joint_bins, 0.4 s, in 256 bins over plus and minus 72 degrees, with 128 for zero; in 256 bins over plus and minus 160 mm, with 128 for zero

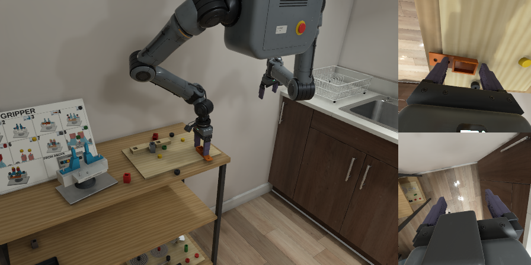R joints -14 -4 24 113 19 -80 -43, 350 -446 165, 24 -21 -95, -3 -98 21, 94. L joints 45 27 -112 98 -50 -45 57, 213 110 31, 0 0 -100, 99 -10 0, 74. Torso joints 776. Base. Camera -788 855 775, 72 -52 -47, -57 -82 4

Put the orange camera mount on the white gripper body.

128 128 128 128 128 128 128 255 128 128 128 128 128 128 128 92 128 128 128 128
